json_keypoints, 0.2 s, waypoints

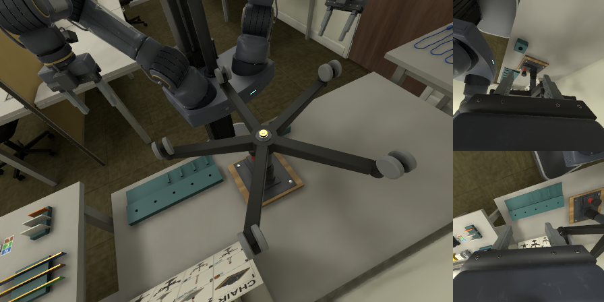R 172 -450 1112, 6 -3 -100, 40 92 -1, 69. L 333 294 1025, 9 -56 -82, 99 17 -1, 62. Base. Camera 756 -364 1426, -56 22 -80, 57 80 -18
{"right": {"points": [164.7, -446.5, 1231.6, 154.0, -491.4, 1112.2, 189.8, -409.5, 1111.6]}, "left": {"points": [322.1, 361.5, 1123.9, 373.0, 300.9, 1024.8, 292.2, 287.1, 1025.6]}, "base": [0.0, 0.0, 0.000]}

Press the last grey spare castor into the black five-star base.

{"done": true}
